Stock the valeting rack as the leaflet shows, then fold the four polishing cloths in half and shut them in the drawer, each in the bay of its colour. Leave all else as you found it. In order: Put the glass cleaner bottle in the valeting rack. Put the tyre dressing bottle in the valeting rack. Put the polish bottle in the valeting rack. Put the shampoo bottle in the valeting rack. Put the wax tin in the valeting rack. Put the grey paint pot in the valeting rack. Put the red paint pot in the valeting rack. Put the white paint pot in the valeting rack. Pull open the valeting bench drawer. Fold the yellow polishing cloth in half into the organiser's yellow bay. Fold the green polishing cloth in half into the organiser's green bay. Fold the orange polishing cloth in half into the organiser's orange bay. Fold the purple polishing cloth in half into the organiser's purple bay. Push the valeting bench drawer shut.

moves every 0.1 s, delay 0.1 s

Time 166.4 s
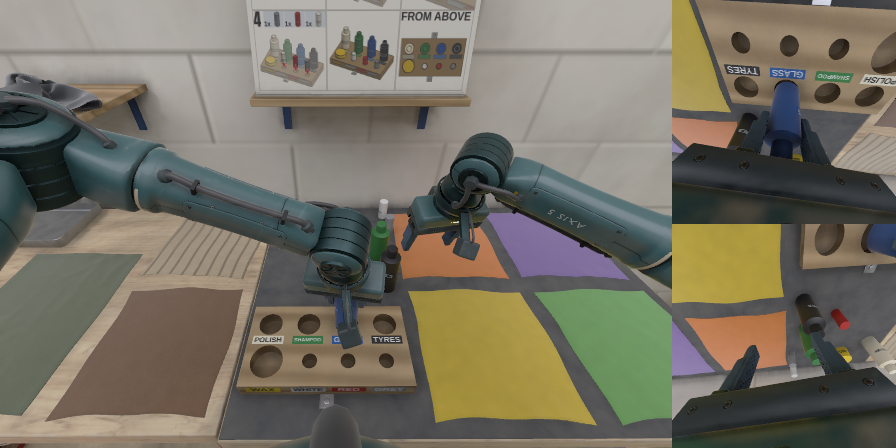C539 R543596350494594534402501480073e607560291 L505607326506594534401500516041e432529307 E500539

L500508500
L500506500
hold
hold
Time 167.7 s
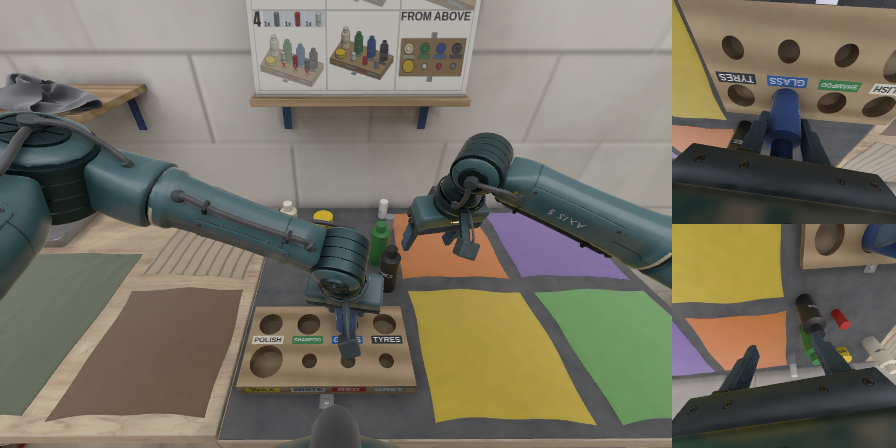C539 R543596350494594534402501480073e607560291 L505614326506594534401501516041e433533308 E500539

hold
L500501500
L500502500
L500503500
L500504500
L500505500
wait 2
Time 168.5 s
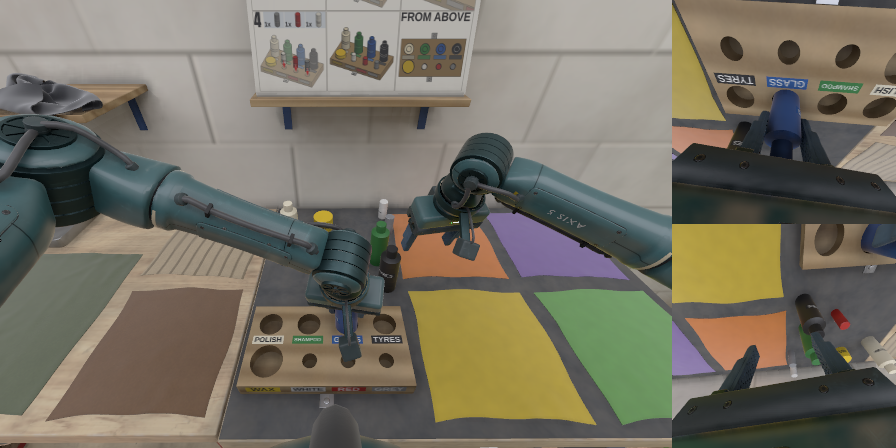C539 R543596350494594534402501480073e607560291 L505614326505594535401500516041e433534308 E500539

L500502500
L499500500
L499498500
L499496500
L500496500
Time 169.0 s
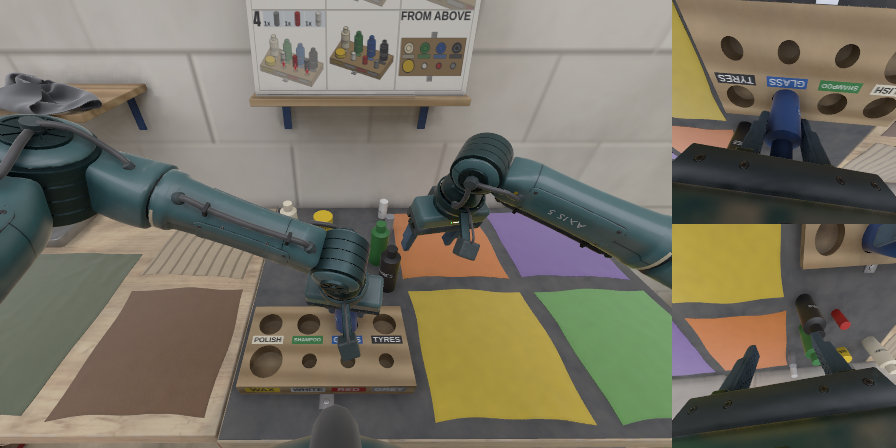C539 R543596350494594534402501480073e607560291 L505614326506594534401501516041e432534308 E500539

hold
hold
L500501500
L500503500
L500503499
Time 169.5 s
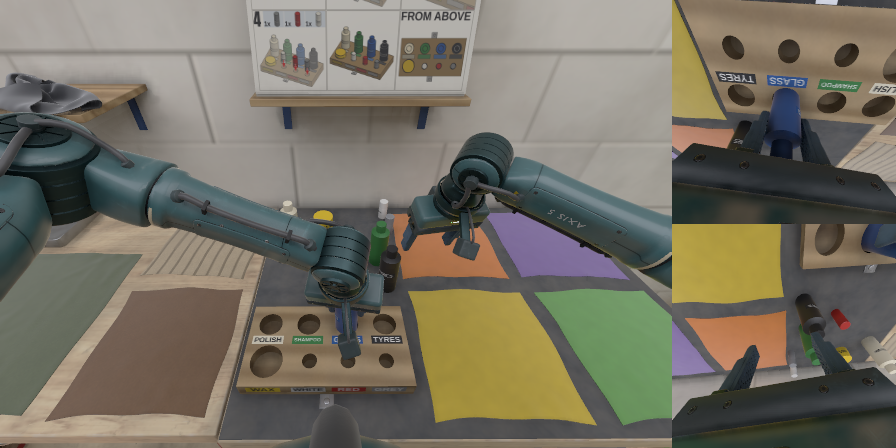C539 R543596350494594534402501480073e607560291 L505614326506594534401500516041e432533308 E500539

hold
hold
hold
L500501500500500500521
hold
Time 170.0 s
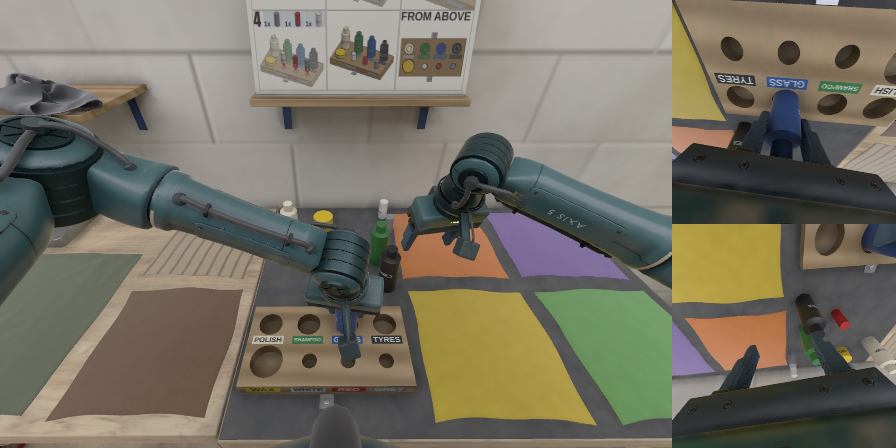C539 R543596350494594534402501480073e607560291 L505614326506594535401500516041e433534308 E500539

hold
L500500500
hold
hold
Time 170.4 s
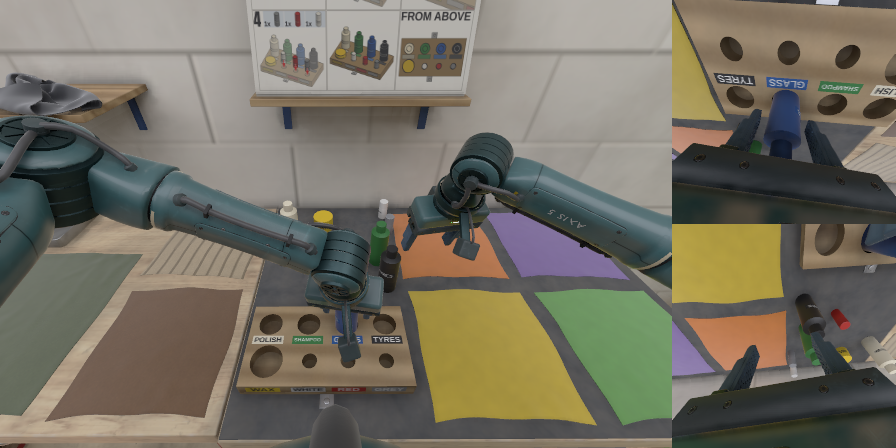C539 R543596350494594534402501480073e607560291 L505615326506594535401500516062e433534308 E500539

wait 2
L500488499e500490499
L501475497e499481497
L501464496
L500460497
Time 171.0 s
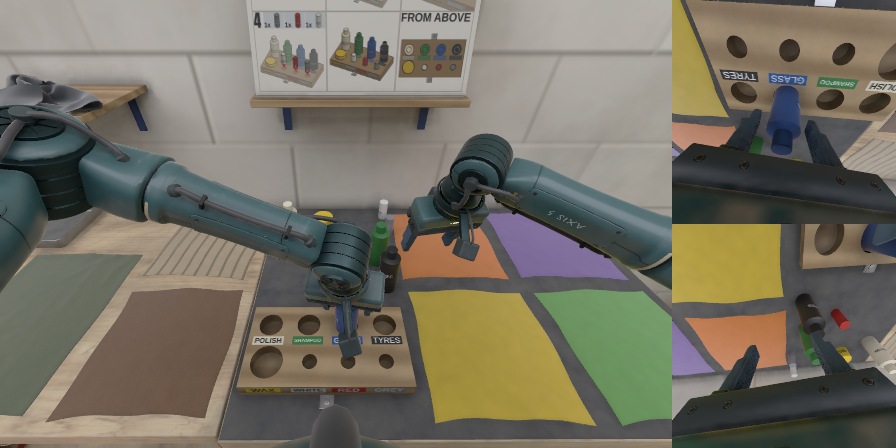C539 R543596350494594534402501480073e607560291 L505609325506594535401500516062e432530308 E500539

L496464504
L490474512501500500500
L482487522
L475498530501500500500
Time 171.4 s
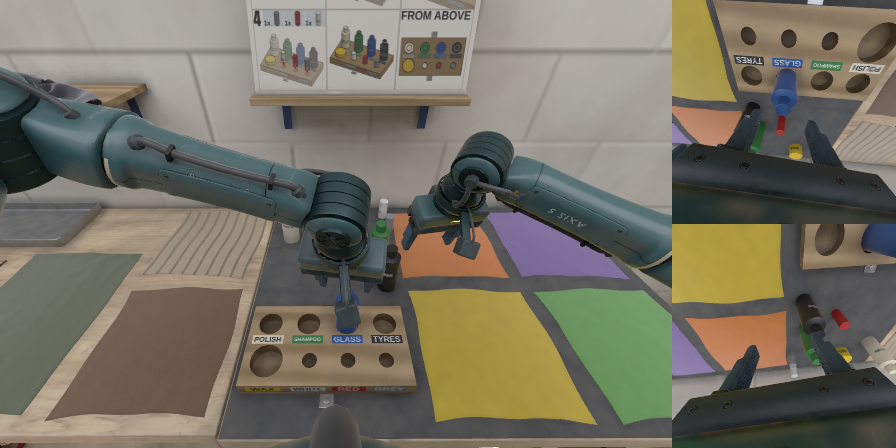C539 R543595350494594534402501480073e607560291 L502593328506593536401500516062e426522305 E500539

L471504535502500500500e475503494
L469504536
L470503537502500500500
L470504537502500500500
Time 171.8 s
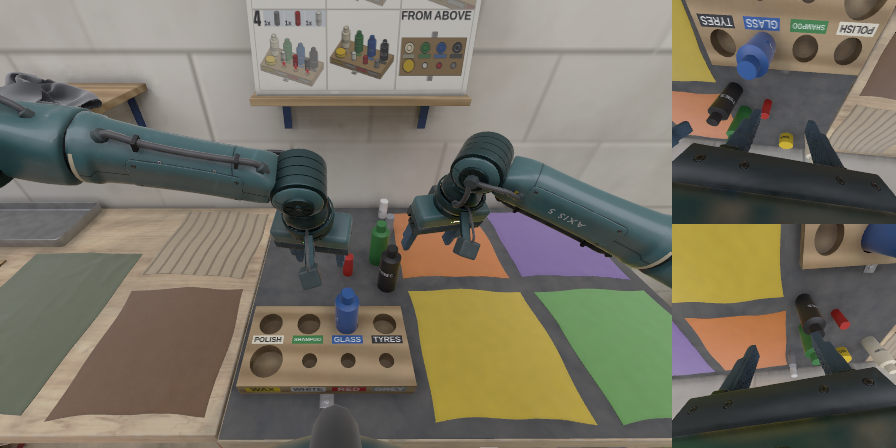C539 R543595350494594534402501480073e607560291 L491594341506593537401500516062e418524303 E500539

L471503537502500500500
L472501536502500499500e487504495
L472500536502500499500
L472501537503499500500
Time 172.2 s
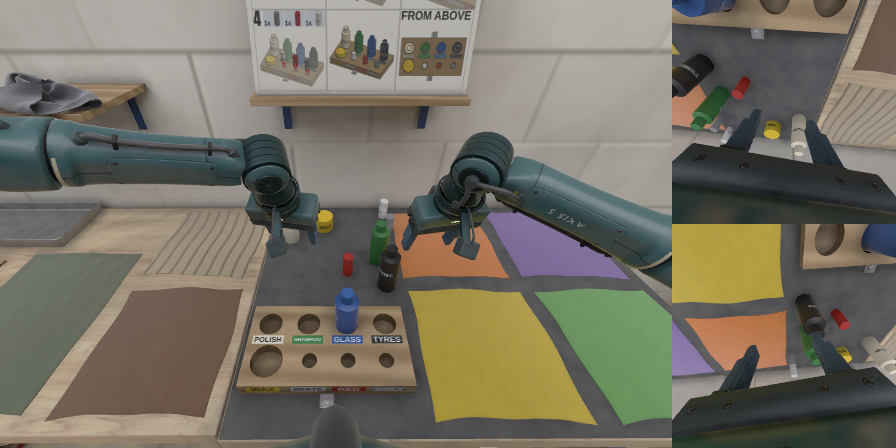C539 R543595350494594534402501480073e607560291 L479596356507592539401500516062e411527300 E500539

L475502537
L480503538502500500500
L490504541
L499506542e526511513
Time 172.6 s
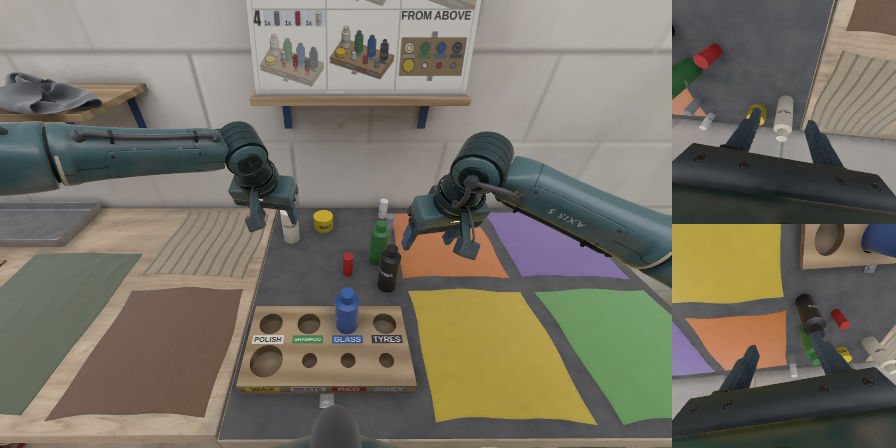C539 R543595350494594534402501480073e607560291 L467597375507590542401500516062e412532302 E500539

L504505535e527509512
L505504524e521507508
L503502511
hold
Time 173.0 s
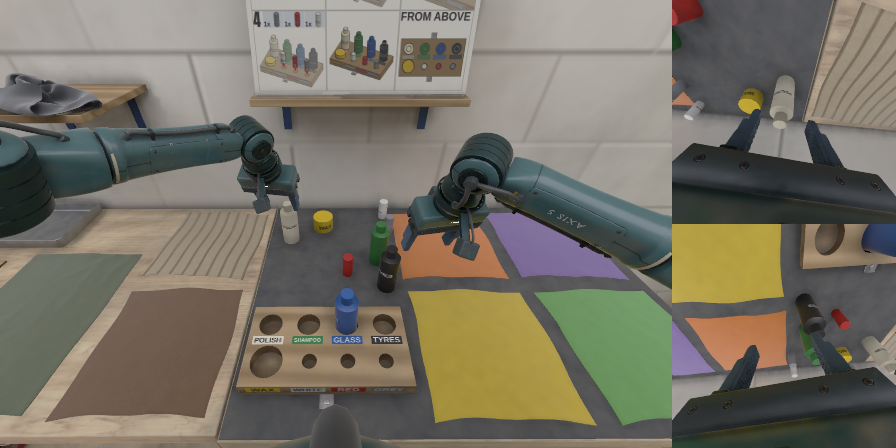C539 R543596350494594534402501480073e607560291 L468599387507590542401500516062e420535305 E500539

L501500500
hold
hold
L500500500
R497501500
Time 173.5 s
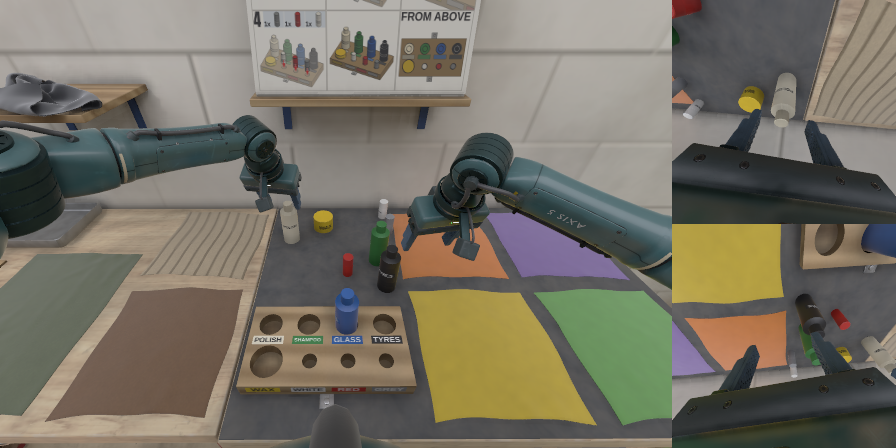C539 R543596350494594534402501480073e607560291 L468599388507590543401500516062e421536306 E500539

R491503499
R484505499
R480506499
R479508499
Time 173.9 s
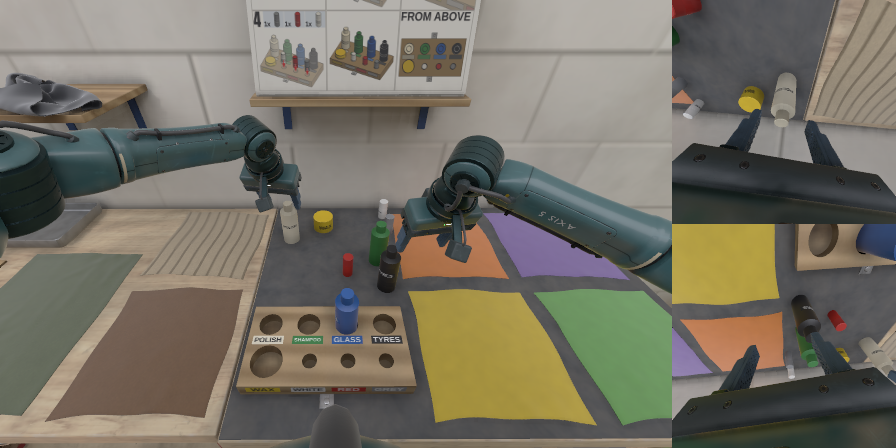C539 R540597350494594534402501480073e605561292 L468599388507590543401500516062e421536306 E500539

R480509500
R484511502
R488516503
R493519505
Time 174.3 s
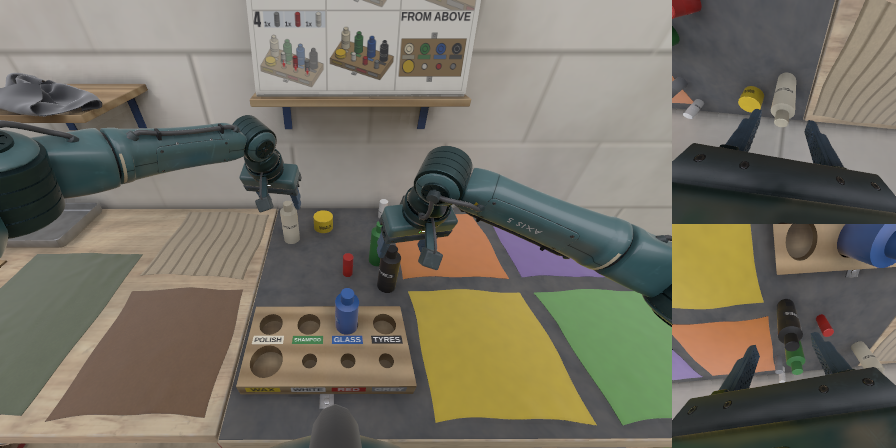C539 R532601350494594534402501480073e599563296 L468599388507590543401500516062e421536306 E500539

R496521506
R498522507
R498523507
R499520507
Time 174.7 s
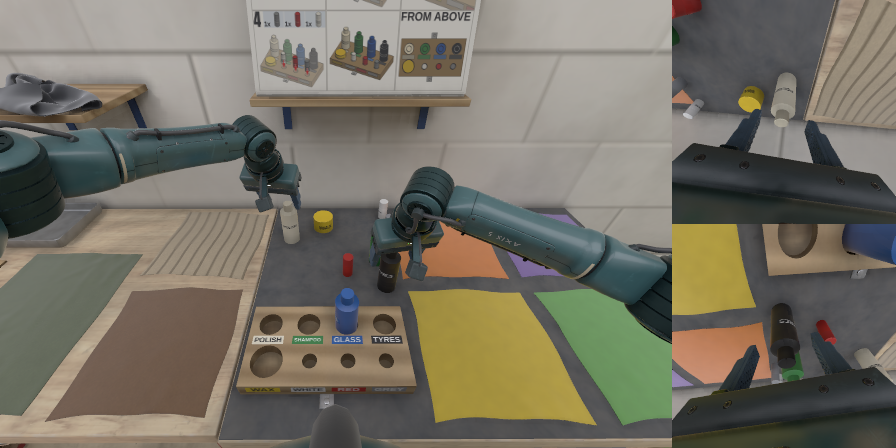C539 R529610352494594534402501480073e597566296 L468599388507590543401500516062e421536306 E500539

R499515505
R500508504
R500503502
hold
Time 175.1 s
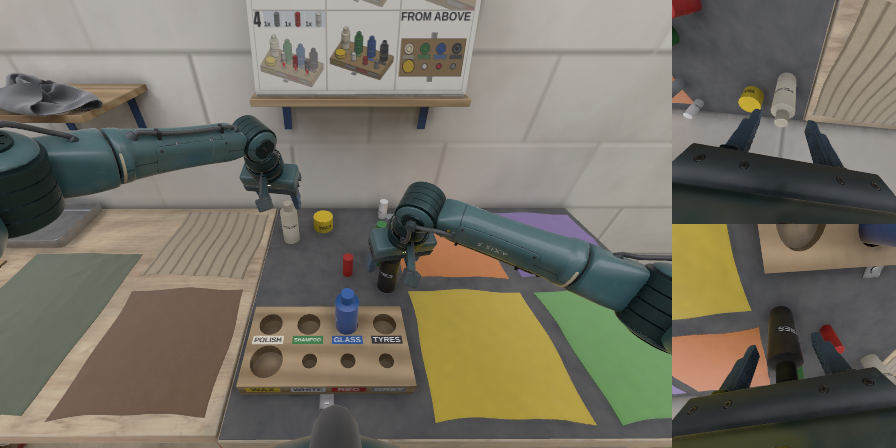C539 R529616355494594534402501480073e595569296 L468599388507590543401500516062e421536306 E500539

hold
R500500500500500500460
R500500500500500500460
R500500500500500500460
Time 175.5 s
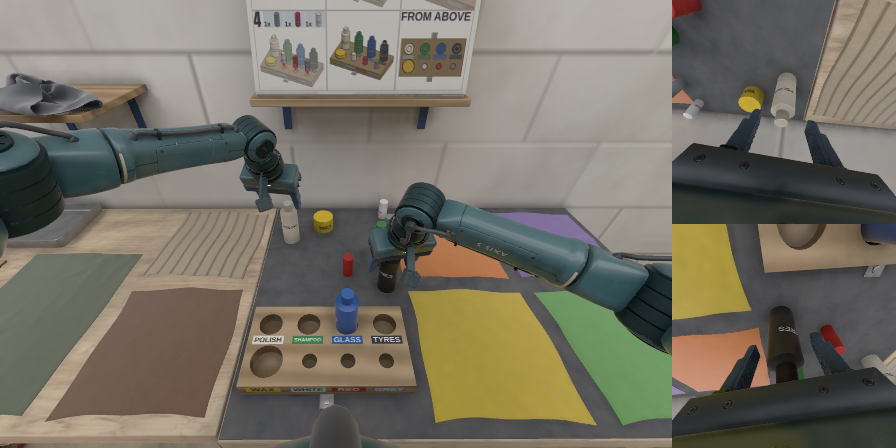C539 R529616355494594534402501480067e595569296 L468599388507590543401500516062e421536306 E500539

R500500500500500500460
R500500500500500500460
R500500500500500500460
R500500500500500500490
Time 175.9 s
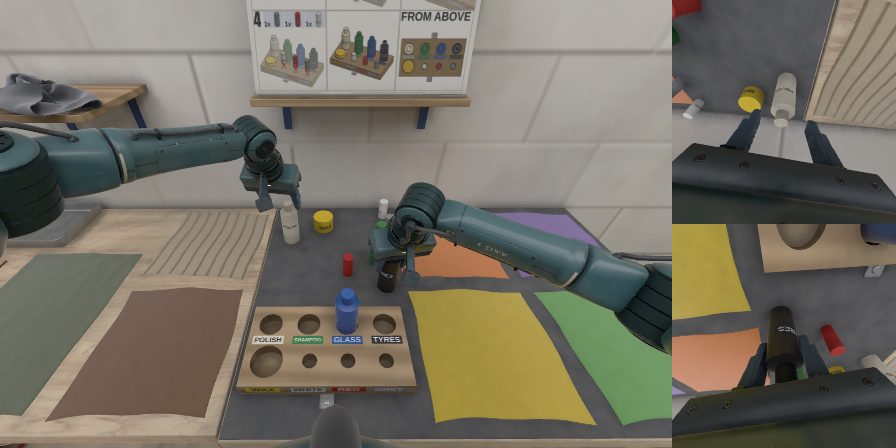C539 R529616355494594534402501480042e595569296 L468599388507590543401500516062e421536306 E500539

R500500500500500500490
R500500500500500500490
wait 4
R500492500
R500484500
R500476500
R500473498
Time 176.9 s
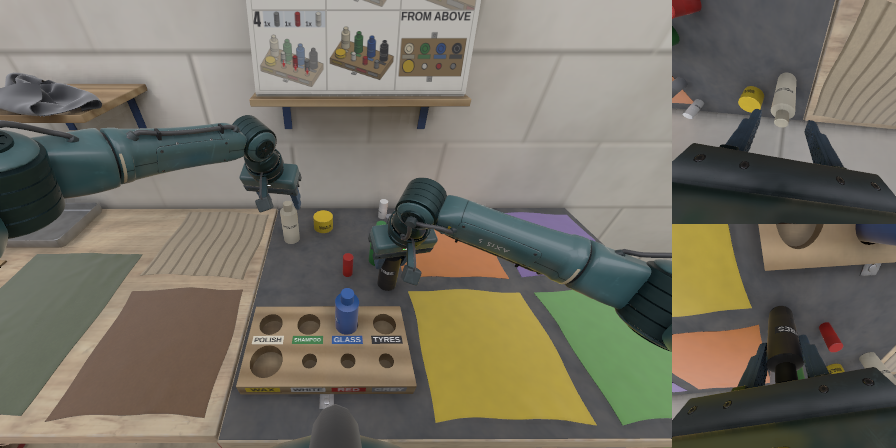C539 R529613355494594534402501480041e595568296 L468599388507590543401500516062e421536305 E500539

R499476492
R497483486
R496491479
R495498474
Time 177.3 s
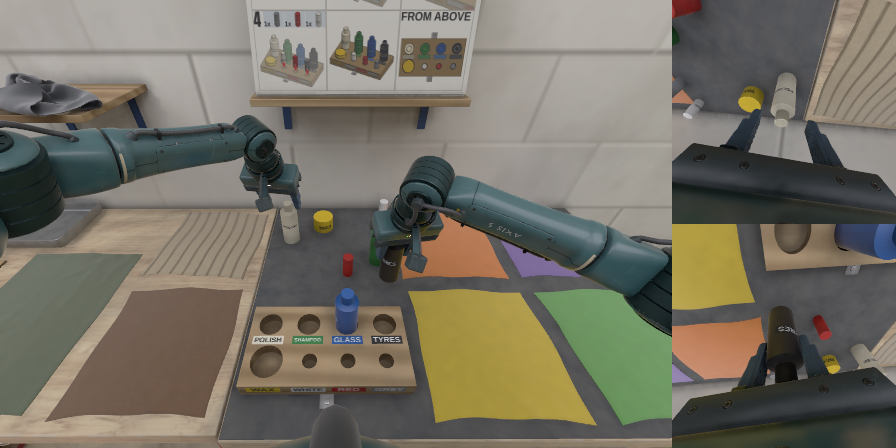C539 R528604352494594534402501480041e596564297 L468599388507590543401500516062e421536306 E500539

R494501470
R494500469e504507495
R495500470
R495500471
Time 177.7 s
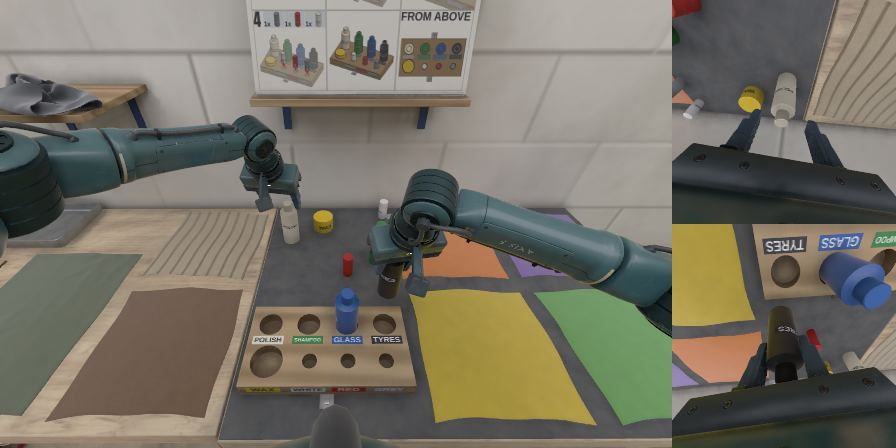C539 R526603338494594534402501480041e599566295 L468599388507590543401500516062e421536306 E500539

R495502473
R495504476
R497507484
R498509492
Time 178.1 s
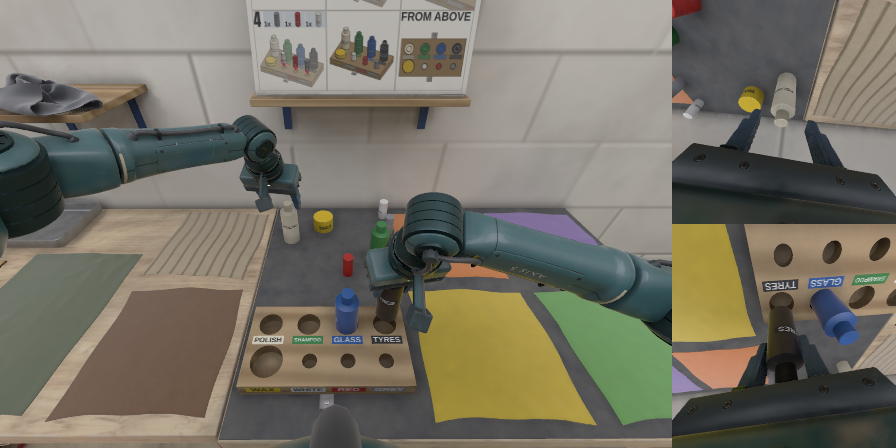C539 R524604328494594534402501480041e599567294 L468599388507590543401500516062e421536306 E500539

R499507498
hold
hold
hold
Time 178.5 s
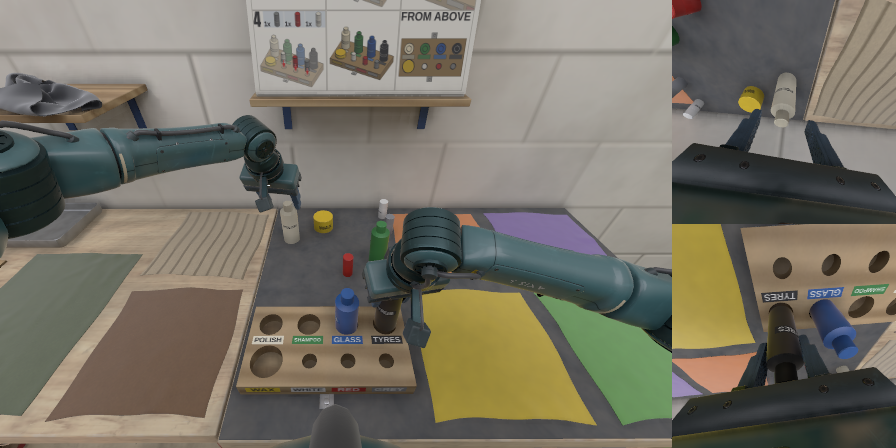C539 R524607326494594534402501480041e599569293 L468599388507590543401500516062e421536306 E500539

R500500499
R499501499
R499502499
R499503500
R500505500
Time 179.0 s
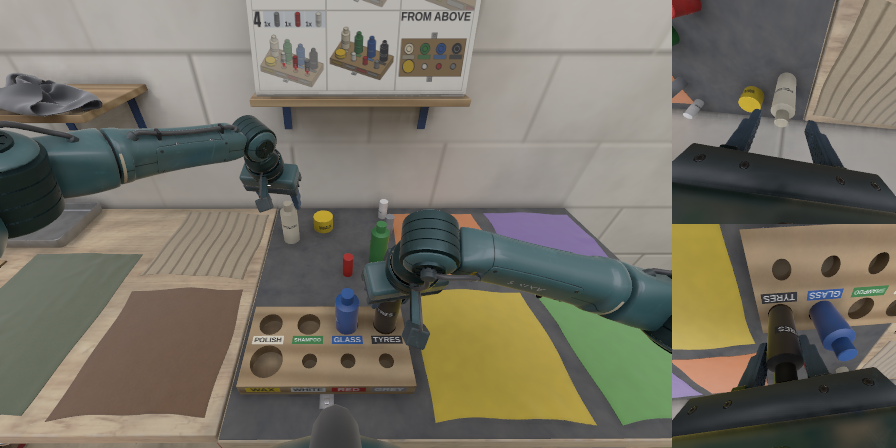C539 R523608326494594534402501480041e599569293 L468599388507590543401500516062e421536306 E500539

R500506499
hold
R500501500
hold
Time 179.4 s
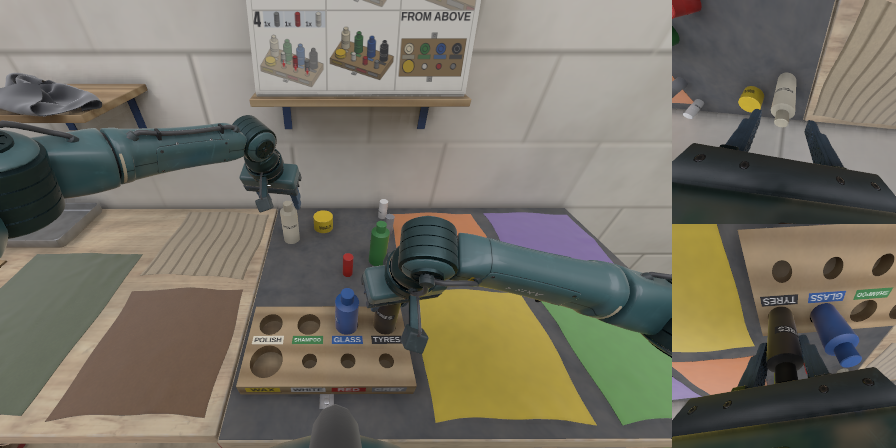C539 R523610326494594534402501480041e599570293 L468599388507590543401500516062e421536306 E500539

hold
R500503500
R500506500
R500508500
R500508500
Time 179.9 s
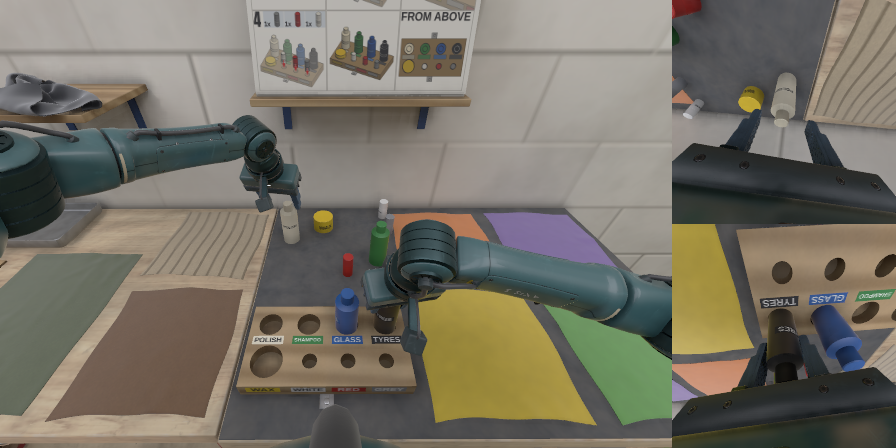C539 R523611326494594534402501480041e599570293 L468599388507590543401500516062e421536306 E500539

R500508500
R500507500
R500504500
hold
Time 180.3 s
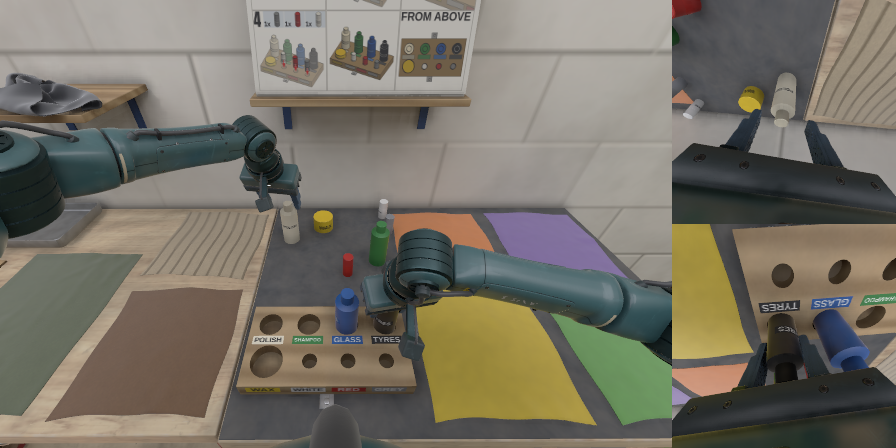C539 R523614326494594534402501480041e599572292 L468599388507590543401500516062e421536306 E500539

hold
R500501500500500500516
hold
R500501500
hold
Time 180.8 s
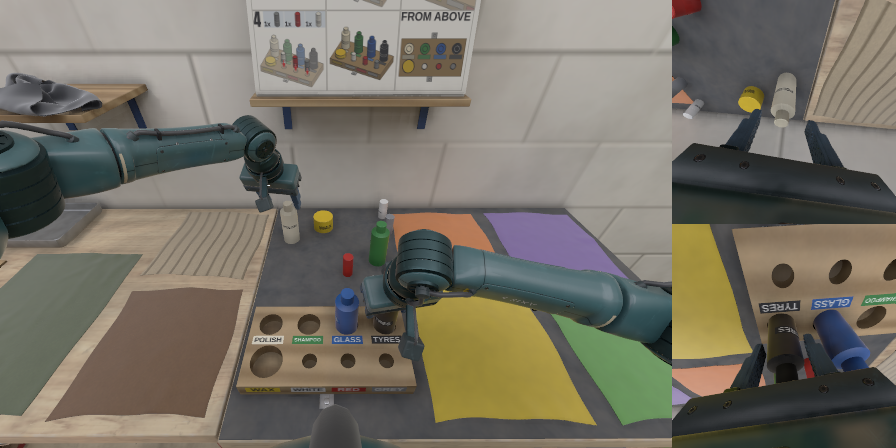C539 R523615326494594534402501480057e599572292 L468599388507590543401500516062e421536306 E500539

hold
hold
R500489500
R501478499
R501467499
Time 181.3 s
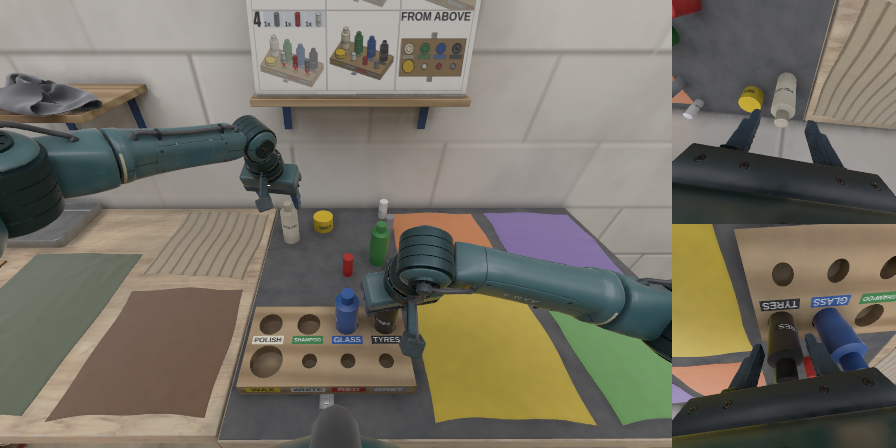C539 R523610326494594535402501480057e600570293 L468599388507590543401500516062e421536306 E500539

R501463500
R500465505
R501472512
R503483526
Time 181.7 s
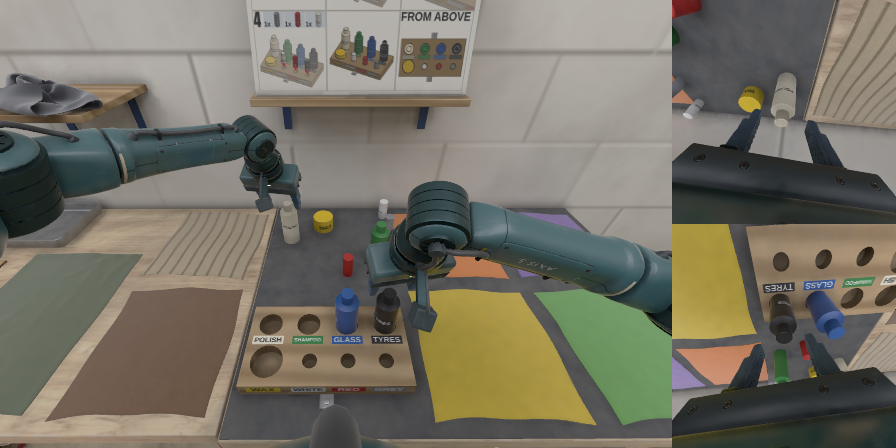C539 R524597327494594535402501480057e599564295 L468599388507590543401500516062e421536306 E500539

R504494537e494497505
R505499542
R505499542
R506499542
